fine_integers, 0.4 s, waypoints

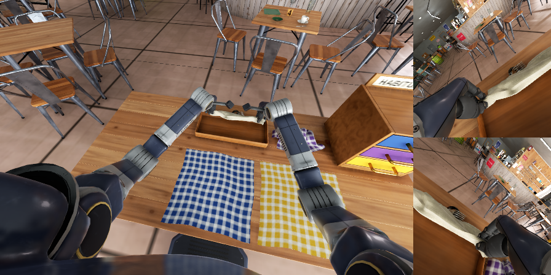R 657 -135 98, 10 -1 -99, 99 -1 10, 0, tips 16 41 125, 22 52 126, 4 49 126, -13 46 122, -28 49 110. L 658 101 97, 10 0 -99, -99 0 -10, 0, tips 19 -49 123, 24 -62 128, 5 -41 121, -12 -47 122, -27 -49 110. Base. Head 12 54. Camera 106 14 661, 57 12 -82, 20 -98 0
65692,-13468,9835,21723,21596,1064,0,1550,4111,12526,2241,5245,12634,405,4877,12566,-1253,4647,12181,-2804,4905,10953,65787,10131,9727,-21670,21749,-1109,0,1875,-4921,12281,2418,-6152,12840,454,-4140,12117,-1239,-4704,12161,-2725,-4907,10958,0,0,0,2011,9493

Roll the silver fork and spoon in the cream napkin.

65669,-13506,9580,21725,21594,1049,22,1964,7774,10597,1863,3065,11616,463,3875,12023,-1252,4706,12178,-2796,4902,10954,65722,10169,9538,-21669,21752,-1111,0,1980,-7684,10692,1893,-3146,11631,483,-4061,12089,-1239,-4698,12161,-2728,-4901,10957,10,0,0,1987,9490
